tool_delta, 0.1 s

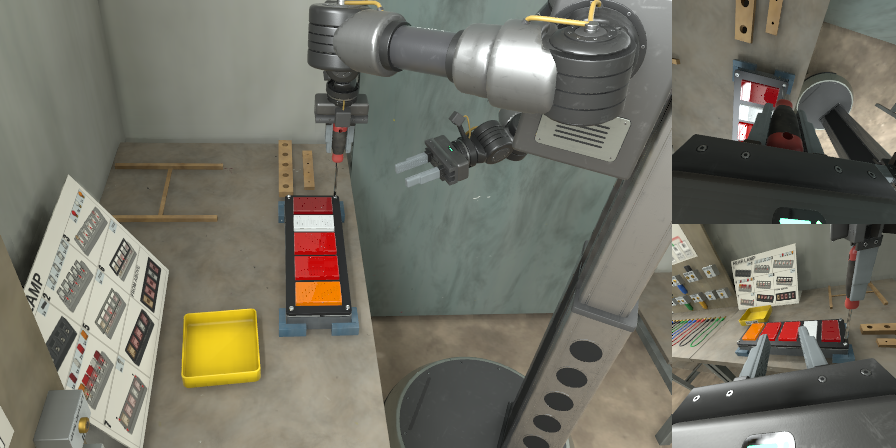R 194 767 1040, -91 21 -36, -36 0 93, 41. L 50 767 1132, 0 100 0, 100 0 8, 32. Base. Camera 967, 4 66 75, 100 -6 0

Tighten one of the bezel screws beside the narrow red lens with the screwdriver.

R500500500500500500500 L500500503500500496468
